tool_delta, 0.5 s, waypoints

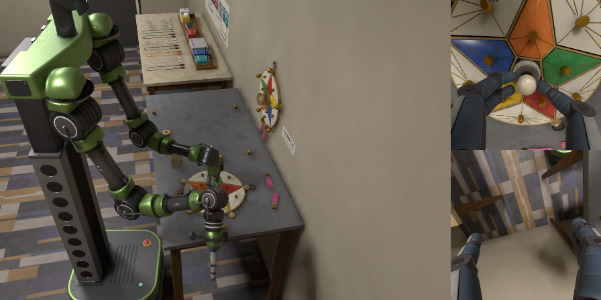R 1 1138 766, 0 100 0, -4 0 100, 126, tips 0 -75 146, 12 74 147, -12 74 147. L -4 1247 1236, 0 100 -1, 36 1 93, 30, tips 0 24 145, 12 -23 147, -12 -23 147. Base. Camera 2110, 2 64 77, 100 -4 0

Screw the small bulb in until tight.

R500500500t500500500i500500500m500500500 L500501499500500500491t500496500i500505500m500505500 B500500500
